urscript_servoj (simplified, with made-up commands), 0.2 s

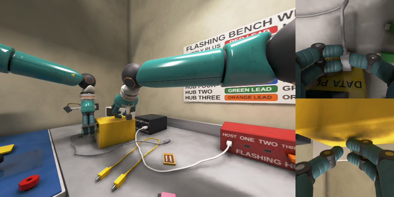R joints 110 7 -72 71 40 -51 -35, 562 314 120, 56 60 -57, -73 69 0, 4, tips 0 -11 146, 12 10 146, -12 10 147. L joints 78 92 -61 93 -78 79 72, 487 432 33, -2 -10 -100, 61 79 -9, 6, tips 0 14 129, 12 -10 130, -12 -10 130. Torso joints 408. Base. Head 22 0. Camera 182 34 189, 93 37 0, 37 -93 0
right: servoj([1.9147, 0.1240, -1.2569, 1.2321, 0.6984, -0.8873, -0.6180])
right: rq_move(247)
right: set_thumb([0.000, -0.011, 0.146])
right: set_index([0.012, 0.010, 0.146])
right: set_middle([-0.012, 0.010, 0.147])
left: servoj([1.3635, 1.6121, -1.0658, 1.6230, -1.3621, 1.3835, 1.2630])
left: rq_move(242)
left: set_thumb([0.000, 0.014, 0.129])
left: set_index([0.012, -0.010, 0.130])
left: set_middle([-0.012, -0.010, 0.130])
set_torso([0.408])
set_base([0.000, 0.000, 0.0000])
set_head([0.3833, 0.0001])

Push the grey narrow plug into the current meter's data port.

right: servoj([1.9085, 0.1201, -1.2632, 1.2253, 0.6970, -0.8858, -0.6201])
right: set_index([0.012, 0.010, 0.147])
left: servoj([1.3654, 1.6078, -1.0638, 1.6158, -1.3630, 1.3899, 1.2345])
left: rq_move(255)
left: set_thumb([0.000, 0.007, 0.125])
left: set_index([0.012, -0.004, 0.127])
left: set_middle([-0.012, -0.004, 0.127])
set_base([0.000, 0.000, -0.0001])
set_head([0.3806, 0.0001])
